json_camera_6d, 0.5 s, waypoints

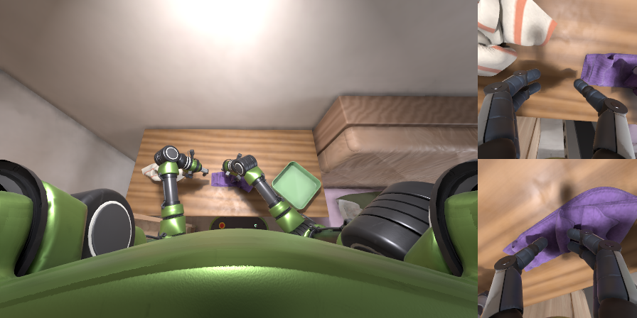R -35 89 915, 0 40 92, 90 40 -18, 30, tips 0 -24 146, 12 23 147, -12 23 147. L -215 80 875, 0 40 92, 100 0 0, 51, tips 0 35 146, 12 -34 146, -12 -33 146. Base. Head 0 66. Camera 1696, 0 -41 -91
{"right": {"position": [-0.035, 0.089, 0.915], "rotation": [0.433, -0.825, 0.362, 0.901, 0.395, -0.177], "gripper": 0.030, "thumb": [0.000, -0.024, 0.146], "index": [0.012, 0.023, 0.147], "middle": [-0.012, 0.023, 0.147]}, "left": {"position": [-0.215, 0.080, 0.875], "rotation": [-0.001, -0.916, 0.402, 1.000, 0.001, 0.005], "gripper": 0.051, "thumb": [0.000, 0.035, 0.146], "index": [0.012, -0.034, 0.146], "middle": [-0.012, -0.033, 0.146]}, "base": [0.000, 0.000, 0.000], "head": [0.000, 1.152]}

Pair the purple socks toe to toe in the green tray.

{"right": {"position": [-0.034, 0.094, 0.933], "rotation": [0.441, -0.820, 0.365, 0.897, 0.403, -0.179], "gripper": 0.029, "thumb": [0.000, -0.024, 0.146], "index": [0.012, 0.023, 0.147], "middle": [-0.012, 0.023, 0.147]}, "left": {"position": [-0.215, 0.080, 0.874], "rotation": [-0.001, -0.916, 0.401, 1.000, 0.001, 0.005], "gripper": 0.051, "thumb": [0.000, 0.035, 0.146], "index": [0.012, -0.033, 0.146], "middle": [-0.012, -0.033, 0.146]}, "base": [0.000, 0.000, 0.000], "head": [0.001, 1.151]}
